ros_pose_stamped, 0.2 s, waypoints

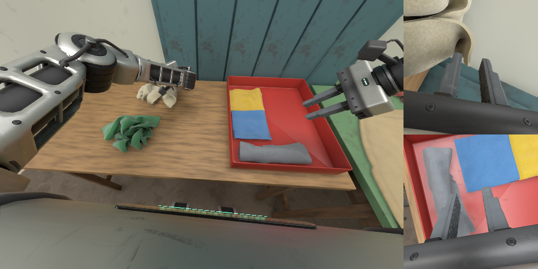R 386 -267 994, 15 50 -85, 99 -1 17, 30. L 671 228 882, 68 63 -37, 24 29 93, 24. Base. Head 5 58. Camera 109 6 1269, 53 5 -85, 9 -100 0
right_pose: {position: {x: 0.3860, y: -0.2665, z: 0.9943}, orientation: {x: -0.668, y: -0.693, z: -0.241, w: 0.122}}
right_gripper: {position: 0.0299}
left_pose: {position: {x: 0.6712, y: 0.2281, z: 0.8823}, orientation: {x: 0.313, y: 0.767, z: 0.508, w: 0.237}}
left_gripper: {position: 0.0239}
base: {forward: 0.0000, left: 0.0000, turn_left: 0.000}
head: {pan: 0.088, tilt: 1.011}

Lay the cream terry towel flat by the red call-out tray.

right_pose: {position: {x: 0.3859, y: -0.2666, z: 0.9940}, orientation: {x: -0.668, y: -0.693, z: -0.241, w: 0.122}}
left_pose: {position: {x: 0.6834, y: 0.2391, z: 0.8753}, orientation: {x: 0.313, y: 0.767, z: 0.507, w: 0.237}}
base: {forward: -0.0001, left: 0.0000, turn_left: 0.000}
